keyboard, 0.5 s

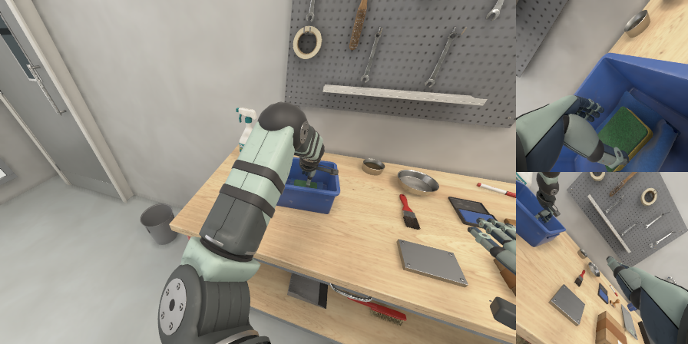R 393 340 169, 15 94 31, 39 -34 85, 25, tips 46 87 63, 23 121 81, 4 128 86, -15 123 80. L 202 507 618, 0 100 1, -26 1 -96, 71, tips 12 3 104, 17 -81 106, 3 -81 105, -11 -82 102. Camera 582, 0 60 80, 100 0 0

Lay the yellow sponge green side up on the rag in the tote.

R> s1 x1 L> a30 r79 s40 i1 e1 x10 thumb 0 -8 0 index 0 5 1 middle 0 7 1 ring 0 7 0
